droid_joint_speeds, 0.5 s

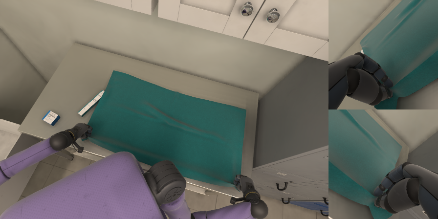R joints -28 -2 115 107 63 -93 -51, -125 -590 47, 0 0 -100, 72 -70 1, 0, tips 17 33 106, 26 46 107, 7 46 107. L joints 73 17 -95 97 44 -52 44, 444 -48 47, 1 0 -100, -65 76 -1, 0, tips 17 -31 106, 26 -44 107, 7 -44 107. Torso joints 431. Camera 20 -188 1034, 34 -26 -91, -48 -87 7

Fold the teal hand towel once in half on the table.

[-0.09, 0.01, 0.21, 0.17, 0.08, -0.18, 0.04, 1.00, 0.000, 0.000, 0.000, 0.000, 0.000, 0.000, 0.000, 0.000, 0.000, 0.11, 0.17, 0.09, 0.50, 0.00, -0.34, 0.24, 1.00, 0.000, 0.000, 0.000, 0.000, 0.000, 0.000, 0.000, 0.000, 0.000, 0.000]
